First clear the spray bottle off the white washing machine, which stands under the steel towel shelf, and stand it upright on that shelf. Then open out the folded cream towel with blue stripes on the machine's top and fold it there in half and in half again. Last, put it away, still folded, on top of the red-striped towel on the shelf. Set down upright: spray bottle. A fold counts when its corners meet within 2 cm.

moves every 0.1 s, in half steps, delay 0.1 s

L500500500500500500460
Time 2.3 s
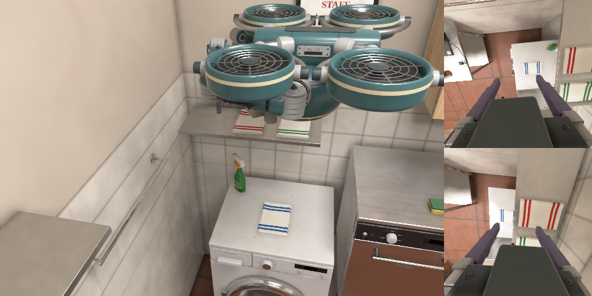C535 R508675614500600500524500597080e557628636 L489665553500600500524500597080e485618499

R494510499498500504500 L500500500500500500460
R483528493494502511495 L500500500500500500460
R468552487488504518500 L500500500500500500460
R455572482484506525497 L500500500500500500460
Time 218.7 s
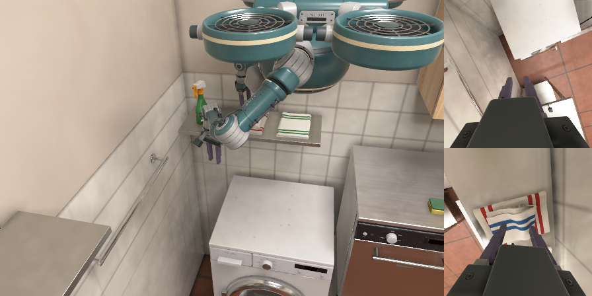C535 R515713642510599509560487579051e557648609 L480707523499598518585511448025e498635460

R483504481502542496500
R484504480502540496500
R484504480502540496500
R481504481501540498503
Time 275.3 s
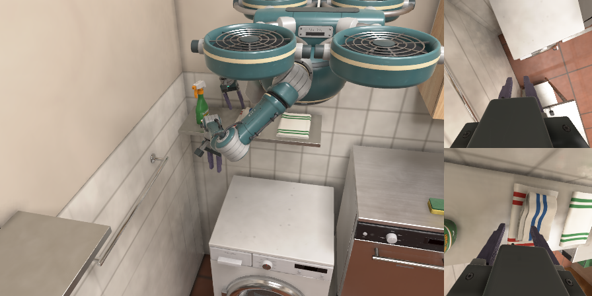C535 R505716647528596503593474474056e530643612 L480717523499598518585511448025e498646460

R504500500501500503493
R517502502501500507500
R533504507502502513479
R550504509503502520500
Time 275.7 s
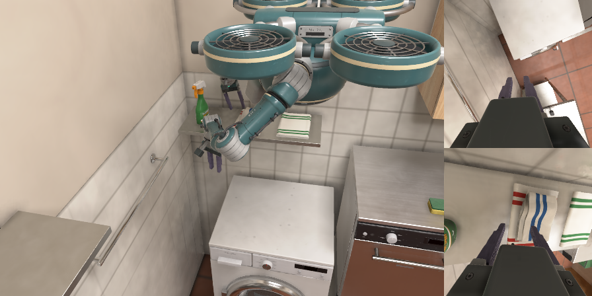C535 R507716647525597504594477474056e538649612 L480717523499598518585511448025e498646460

R557504508504502525472
R556510510504502525500
R544520511503504520486
R531526510501504514500
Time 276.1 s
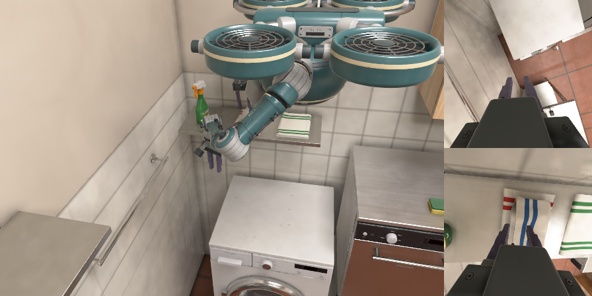C535 R518718649508599506596494472028e557658610 L480717523499598518585511448025e498646460

R519528506500502512500
R511526504
R505524503
R501522503
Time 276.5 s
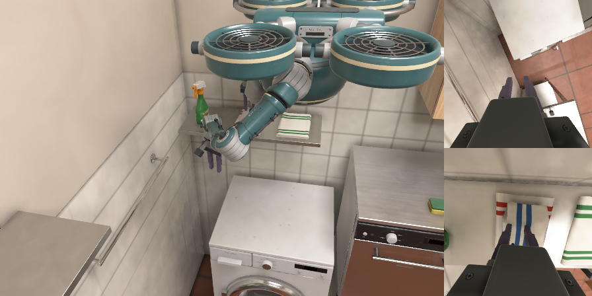C535 R521723651502600506596500471027e561659609 L480717523499598518585511448025e498646460

R499522502
R499518502
R499512502
R500506500
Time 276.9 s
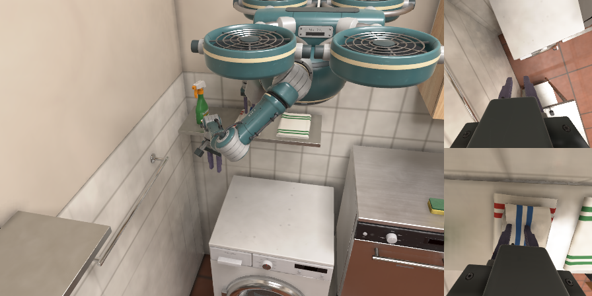C535 R521727651502600506596500471027e560659609 L480717523499598518585511448025e498646460

hold
hold
R500492500
R498482499500500500504
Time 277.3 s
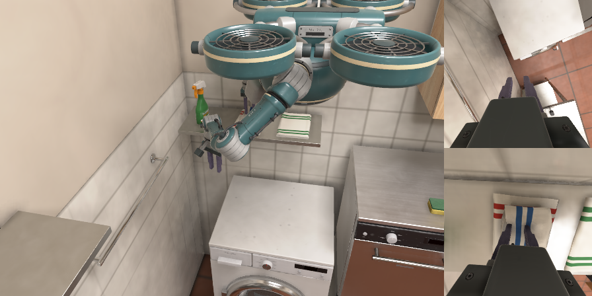C535 R521727651502600506596500471027e560659609 L480717523499598518585511448025e498646460

R497470501
R494466499500500500514
R479468497499498490500
R461476497495498479517
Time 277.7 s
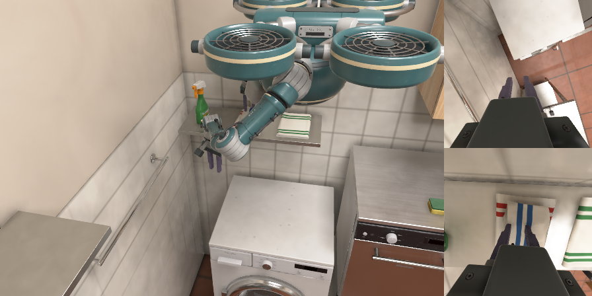C535 R521722651502600507596500471034e560659609 L480717523499598518585511448025e498646460

R448482499497498473500
R446488498497496473506
R454490497496496477500
R464492499498498483500
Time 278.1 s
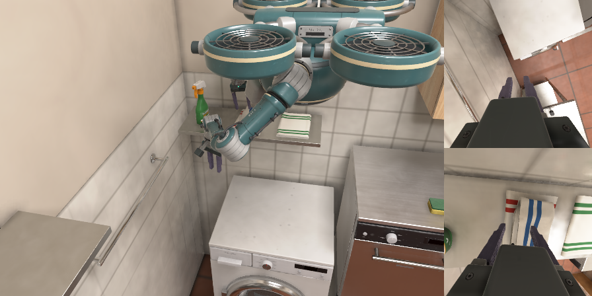C535 R512719650518598504595484473056e543652613 L480717523499598518585511448025e498646460

R479494500499498490500
hold
hold
hold
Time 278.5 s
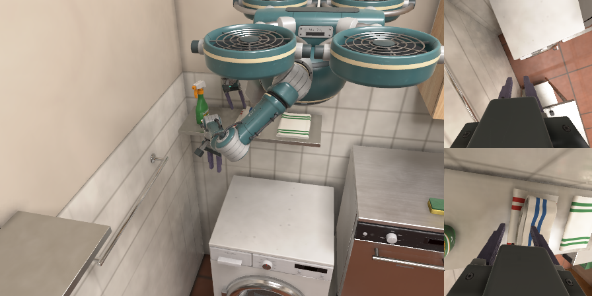C535 R507717650526596503594475475056e531642613 L480717523499598519585511448025e498646460

R510502503502502505492
R522504510503502511476
R541504518503502515500
R548504524502502522467
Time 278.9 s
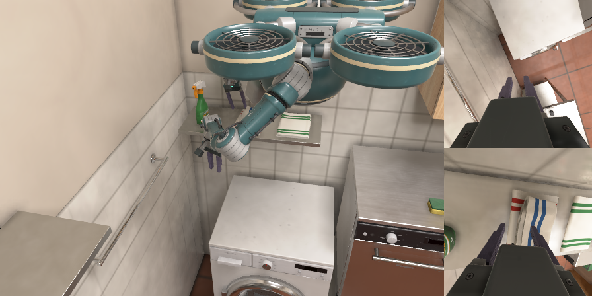C535 R510718651521598505594481474054e541649614 L480717523499598518585511448025e498646460

R549508522504502523500
R544514520504502523500
R531522515502504517500
R519526511501504514500
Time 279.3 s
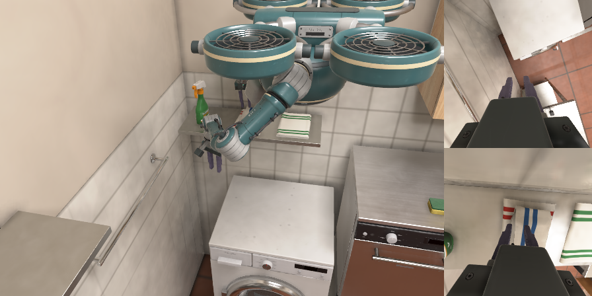C535 R519720656507600506596495472023e556656613 L480717523499598518585511448025e498646460

R509526505
R504522502
R502520501
R502518501500500500497
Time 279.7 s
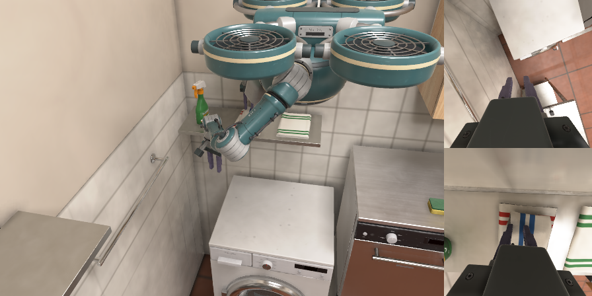C535 R521724657502600507596500471023e557656613 L480717523499598518585511448025e498646460

R501516503
R499512502
hold
hold
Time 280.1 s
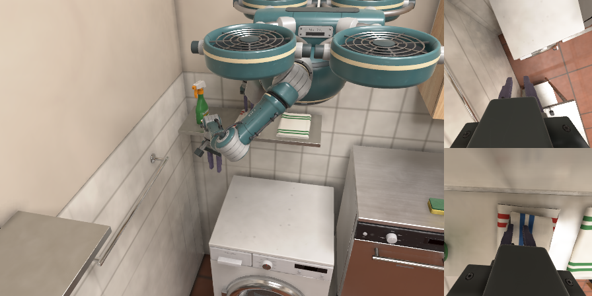C535 R521727657502600506596500471020e556656613 L480717523499598518585511448025e498646460

hold
hold
R501490498500500500503
R501480498
R498466495500498500500
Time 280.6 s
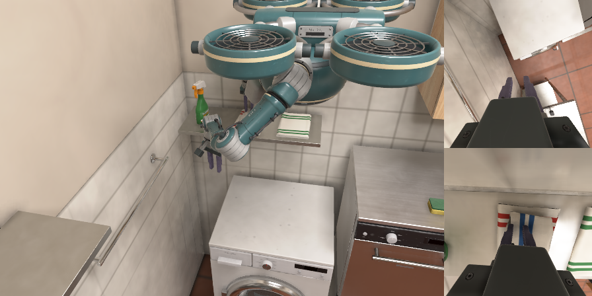C535 R521726657502600507596500471020e556656613 L480717523499598518585511448025e498646460

R496460491499494497500
R494466485500484491500
R493482483501472485500
R494492478502464483500
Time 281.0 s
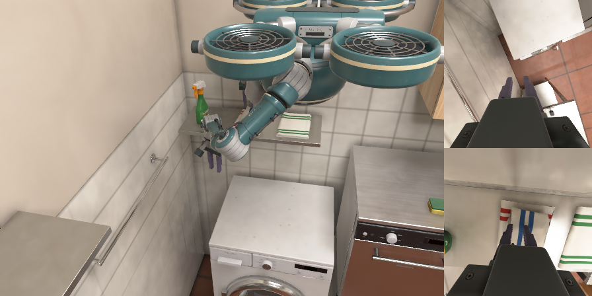C535 R520720655505600507597497478023e558656613 L480717523499598518585511448025e498646460

R493494476502464483500
R492494473502464480500
R491494475502464480500
R491496475502464480500
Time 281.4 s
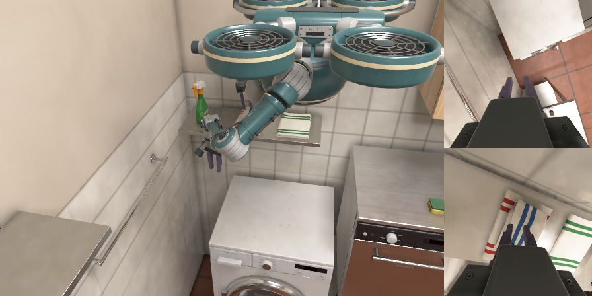C535 R519718650516598512599484503023e556657612 L480717523499598518585511448025e498646460

R490496476502464483500
R490494476501464482500
R490494476501464482500
R491494475502464480500
